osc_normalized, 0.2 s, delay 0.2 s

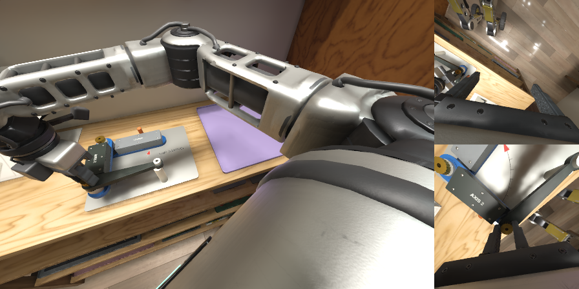R 428 67 113, 0 0 -100, -81 -59 0, 25. L 300 310 353, 0 0 -100, 0 100 0, 110. Base. Head -42 50. Camera 97 -51 436, 48 -43 -77, -67 -74 0

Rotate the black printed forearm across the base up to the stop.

[-0.021, -0.191, 0.000, 0.003, 0.000, 0.290, 1.00, 0.000, 0.000, 0.000, 0.000, 0.000, 0.000, -1.00, 0.000, 0.000, 0.000, 0.000, 0.000]
